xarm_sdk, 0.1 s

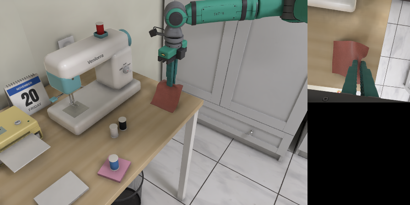R 561 208 77, 0 0 -100, 70 -71 0, 8. Camera -254 407 634, 77 -12 -62, -15 -99 1
arm.set_servo_cartesian([560.8, 207.7, 77.0, -180.0, -0.2, 44.8])
arm.set_gripper_position(52)

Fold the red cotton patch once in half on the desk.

arm.set_servo_cartesian([555.5, 212.6, 112.8, -179.9, -0.1, 44.8])
arm.set_gripper_position(51)
